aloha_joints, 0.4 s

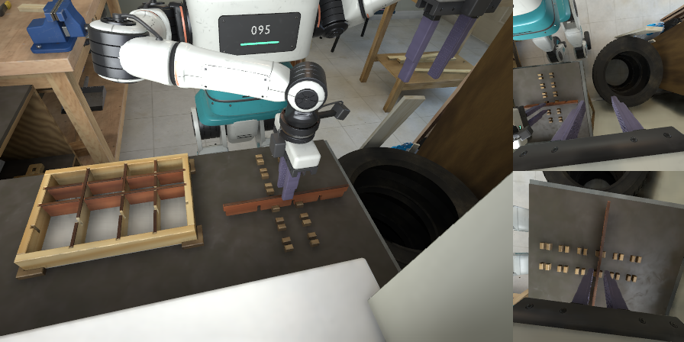R joints 105 13 -100 83 -74 85 -19, 474 -19 82, 0 0 -100, 100 -3 0, 25. L joints 141 48 -108 93 -56 109 -134, 403 271 298, 1 0 -100, -1 100 0, 63. Torso joints 257. Base. Camera 823 -205 576, -63 21 -75, 26 96 5
[2.455, 0.844, -1.879, 1.627, -0.972, 1.900, -2.342, 0.49, 1.838, 0.224, -1.745, 1.456, -1.300, 1.490, -0.337, 0.20, 0.257, 0.000, 0.000, 0.000]

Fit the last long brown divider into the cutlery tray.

[2.455, 0.844, -1.879, 1.627, -0.972, 1.899, -2.342, 0.49, 1.778, 0.225, -1.782, 1.475, -1.355, 1.428, -0.324, 0.20, 0.257, 0.000, 0.000, 0.000]
